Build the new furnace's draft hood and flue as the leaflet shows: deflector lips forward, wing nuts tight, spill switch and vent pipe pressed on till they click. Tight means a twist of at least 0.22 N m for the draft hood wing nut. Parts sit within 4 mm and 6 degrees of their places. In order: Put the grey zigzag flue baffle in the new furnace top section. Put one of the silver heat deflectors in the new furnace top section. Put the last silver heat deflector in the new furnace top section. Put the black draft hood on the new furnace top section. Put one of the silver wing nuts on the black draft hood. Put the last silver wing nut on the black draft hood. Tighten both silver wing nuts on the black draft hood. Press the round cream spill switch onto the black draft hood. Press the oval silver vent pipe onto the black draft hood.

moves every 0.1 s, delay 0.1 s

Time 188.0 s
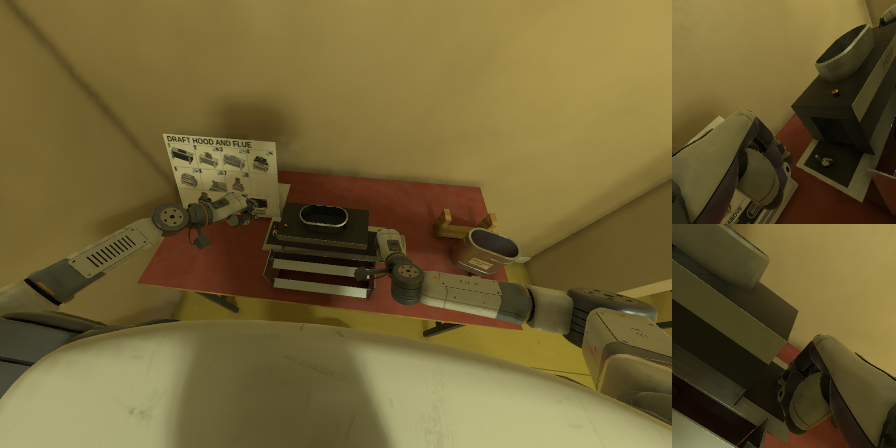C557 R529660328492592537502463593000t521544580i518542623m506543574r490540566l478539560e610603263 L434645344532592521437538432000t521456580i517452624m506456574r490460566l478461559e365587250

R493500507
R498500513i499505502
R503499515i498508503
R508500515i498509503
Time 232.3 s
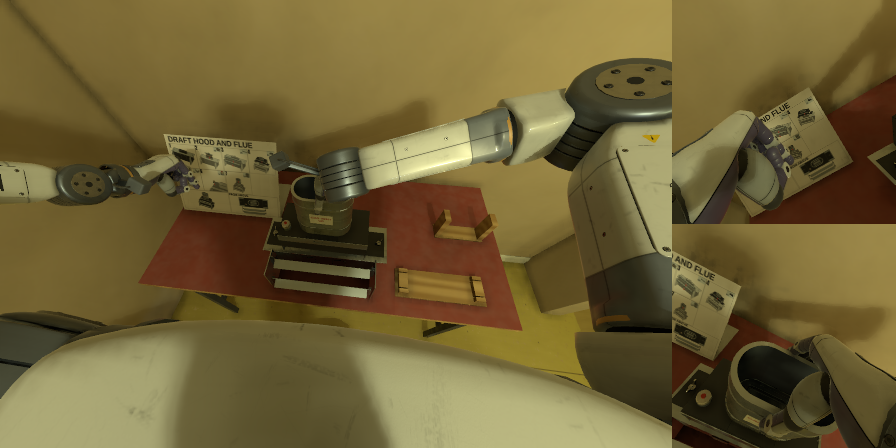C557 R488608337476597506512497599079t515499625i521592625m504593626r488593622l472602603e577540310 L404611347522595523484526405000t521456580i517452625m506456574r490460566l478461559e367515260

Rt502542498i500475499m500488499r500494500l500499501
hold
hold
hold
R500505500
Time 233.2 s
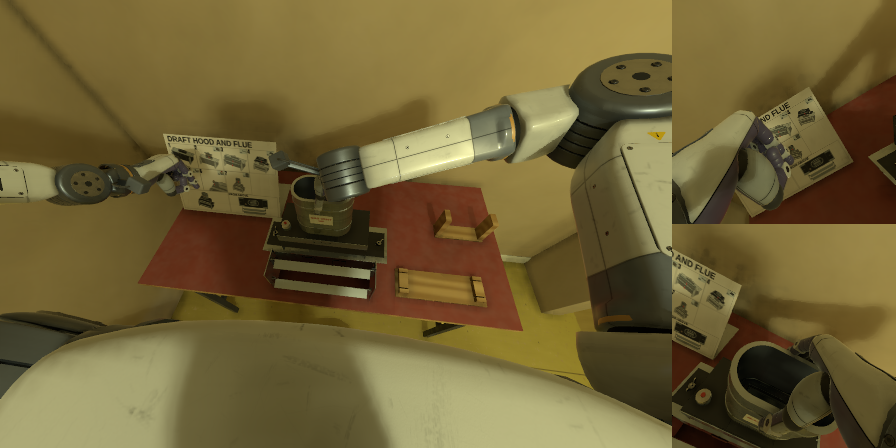C557 R488608336477597505511498599079t516499625i521593625m504593626r488593621l472603603e577539309 L404612347522595522484526405000t521456580i517452625m506456574r490460566l478461559e367515260

R500497500
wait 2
R500499500t500521501i500487500m500494499r500497500
R500500500t500501500i500500501m500500501r501500500l500501500
Rt500498500i500502500m500502500r500502500l500502499
R500498500t500496500i500504500m500504500r500504500l500502499
R500490500t500492499i500511498m500512499r500511500
R500481500t500492498i500512498m500512499r500509500
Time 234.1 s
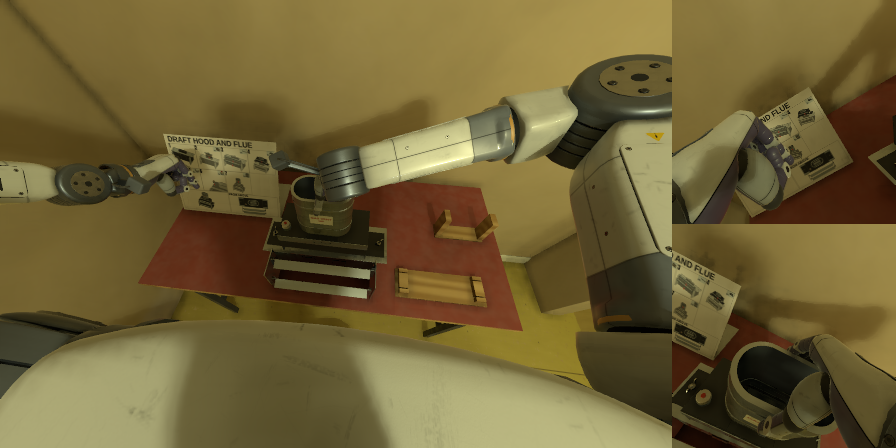C557 R488608336476597505512498599088t516494624i521597625m504596626r488596622l472605602e577539309 L404612347522595522484526405000t521456580i517452625m506456574r490460566l478461559e367515260

R500471500t499493498i500508499m500508500r500507500
R502468498t499498499m500502500r500504500
R513475492i500498501e516481491
R527487485
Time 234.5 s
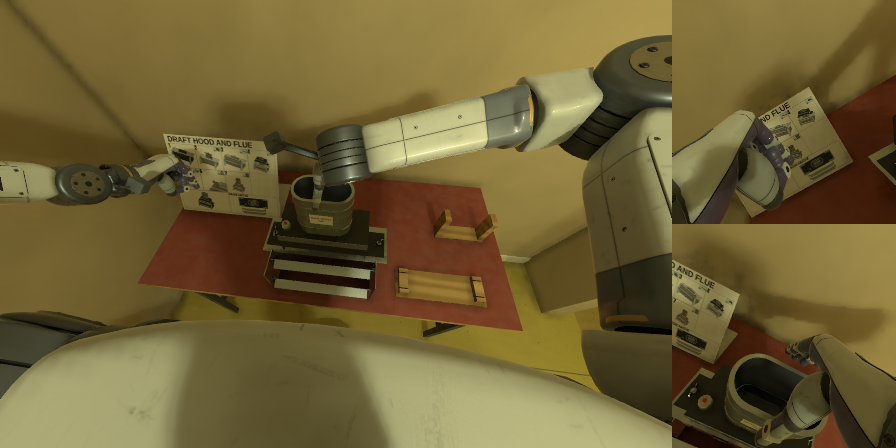C557 R488598336476597505512498599096t515486622i521607624m504607626r488605622l472605602e578535308 L404612347522595522484526405000t521456580i517452625m506456574r490460566l478461559e367515260

R538495479
R544496477
R545496476e544496476
R543496476e544495473
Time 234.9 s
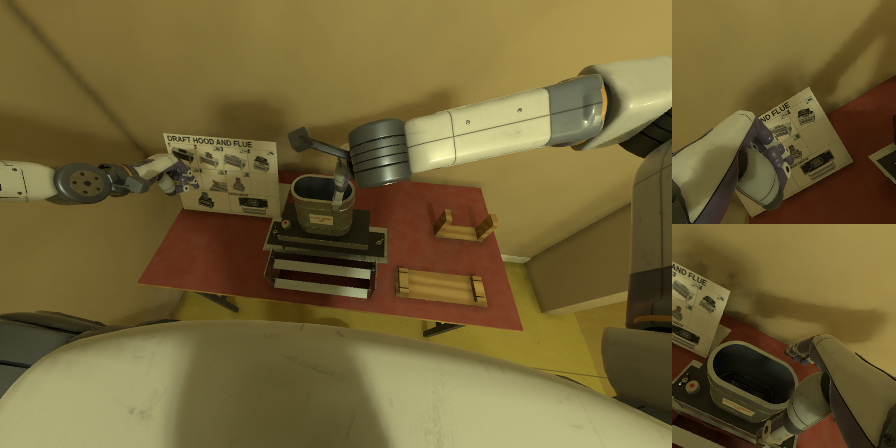C557 R501594329476597505512498599096t515488623i521606624m504606626r488607622l472605602e591531302 L404612347522595522484526405000t521456580i517452625m506456574r490460566l478461559e367515259

R539496477
R535497480
R531497483
R525498486
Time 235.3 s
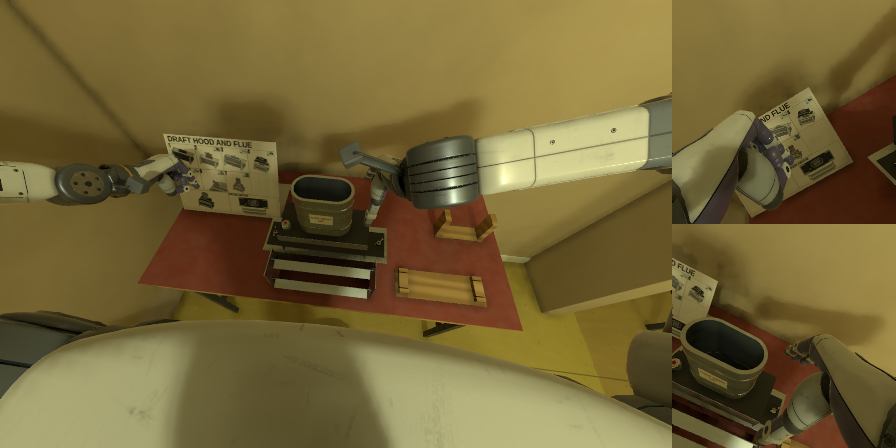C557 R517593321476597505512498599096t515488623i521606624m504606626r488607622l472605602e607531291 L404612347522595523485526405000t521456580i517452625m506456574r490460566l478461559e367515260

R515498492
R506499497
hold
hold
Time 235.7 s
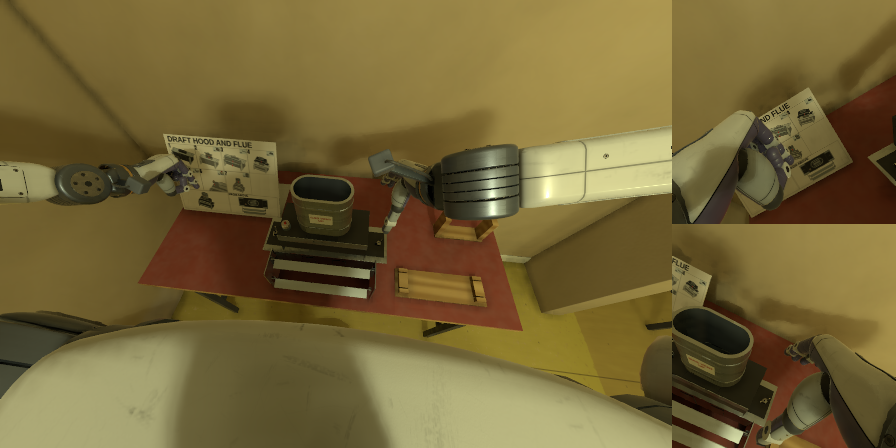C557 R523592317476597505512498599096t515488623i521606624m504606626r488607622l472605602e614531285 L404612347522595523484526405000t521456580i517452625m506456574r490460566l478461559e367515260

hold
hold
hold
hold
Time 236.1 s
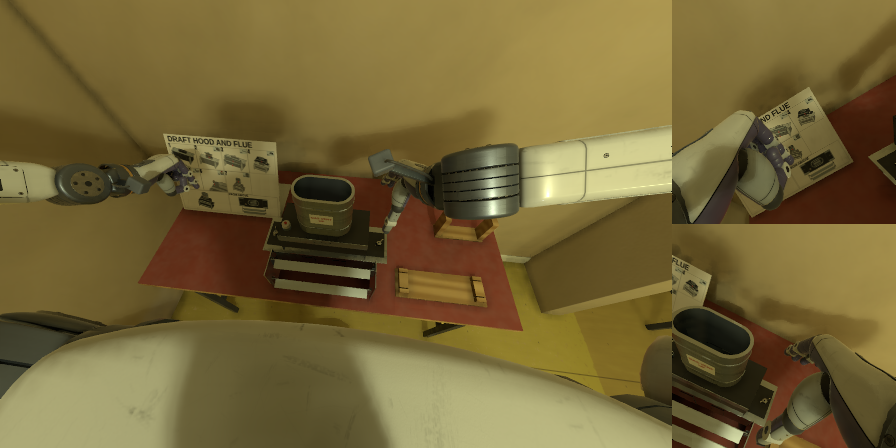C557 R523592317476597505512498599096t515488623i521606624m504606626r488607622l472605602e614531285 L404612347522595522484526405000t521456580i517452625m506456574r490460566l478461559e367515260

hold
hold
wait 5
Lt500500506i499493502m500500503
Lt498507527i499474505m499497520r499502511l500501504
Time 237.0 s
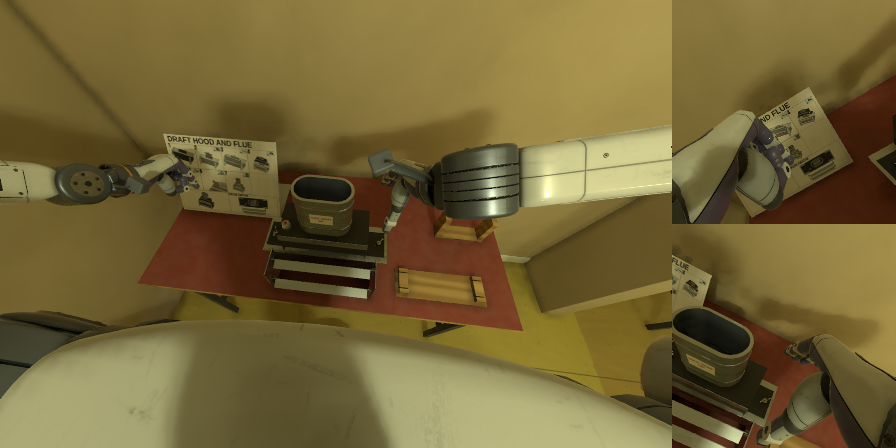C557 R523592317476597505512498599096t515488623i521606624m504606626r488607622l472605602e614531285 L404612347522595522484526405000t521456580i517452625m506456574r490460566l478461559e367515260

Lt496529542i501459503m498476541r498491538l500500524
Lt495548536i502453498m498453544r497462553l497478545
Lt496549517i502469497m499442530r498435542l493444541
Lt498530502i503479495m500464511r499443518l493441521
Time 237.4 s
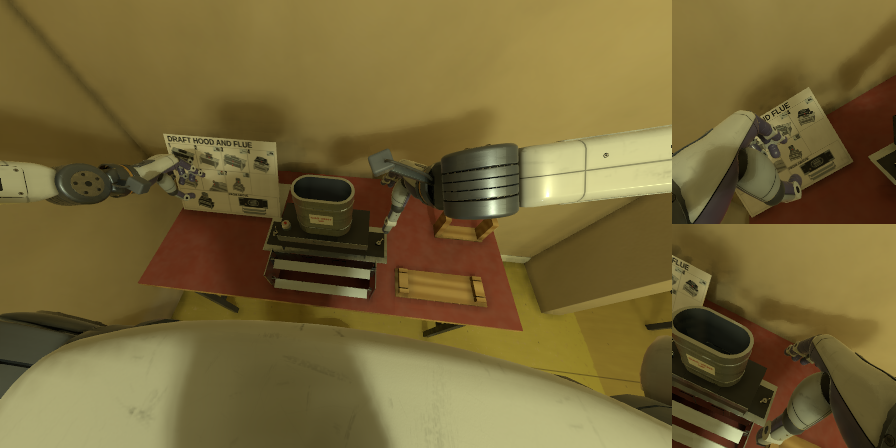C557 R523592317476597505512498599096t515488623i521606624m504606626r488607622l472605602e614531285 L404612347522595522484526405059t517490625i518408628m504425621r488441614l476454596e367515260

Lt499514498m500481501r500472502l497456498
Lm500492500r500489498l500481493
Lm500494499r500495499l501491496
Ll501497498
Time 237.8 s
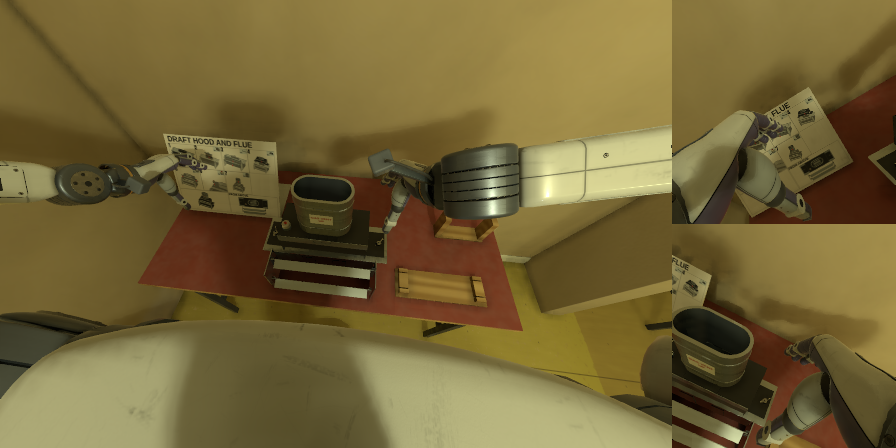C557 R523592317476597505512498599096t515488623i521606624m504606626r488607622l472605602e614531285 L404612347522595522484526405096t515512623i521394624m504394626r487395622l472397603e367515260

Ll500499499
hold
hold
hold
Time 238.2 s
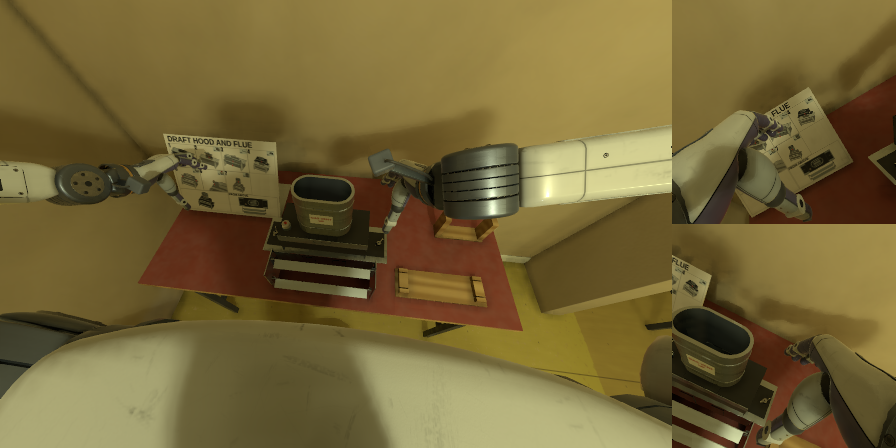C557 R523592317476597505512498599096t515488623i521606624m504606626r488607622l472605602e614531285 L404612347522595522484526405096t515512623i521394624m504393625r487393622l473399604e367515260

hold
hold
hold
hold
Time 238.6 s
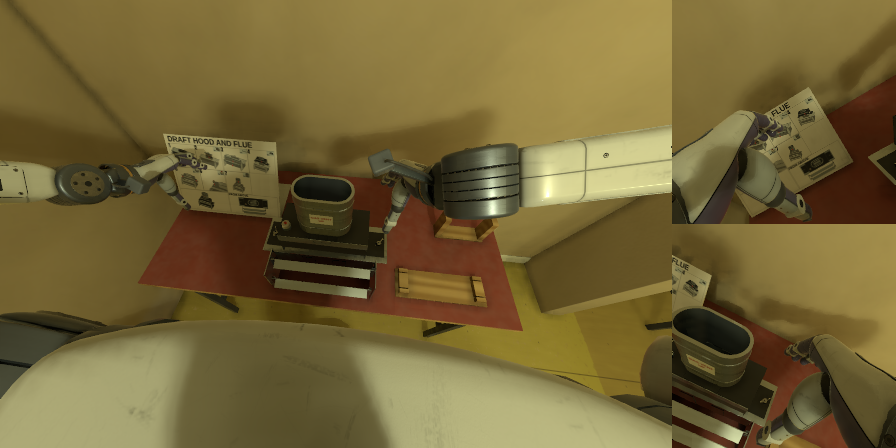C557 R523592317476597505512498599096t515488623i521606624m504606626r488607622l472605602e614531285 L404612347522595522484526405096t515512623i521394624m504393625r487393622l473399604e367515260

hold
hold
hold
hold
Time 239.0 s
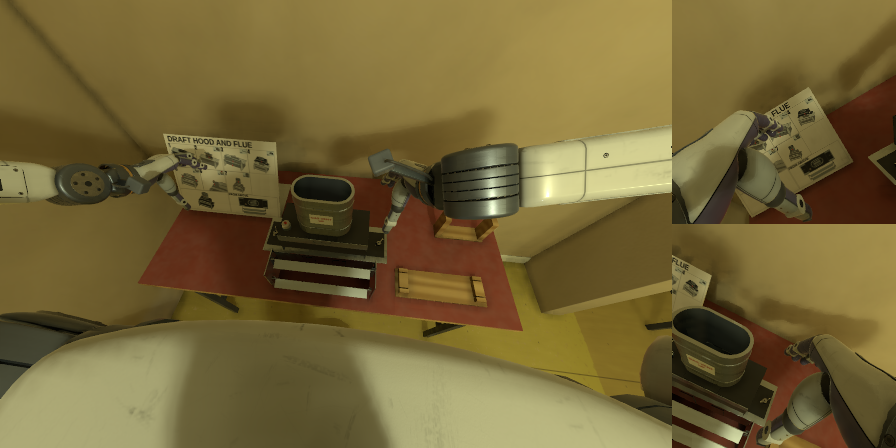C557 R523592317476597505512498599096t515488623i521606624m504606626r488607622l472605602e614531285 L404612347522595522484526405096t515512623i521394624m504393625r487393622l473399604e367515260

done
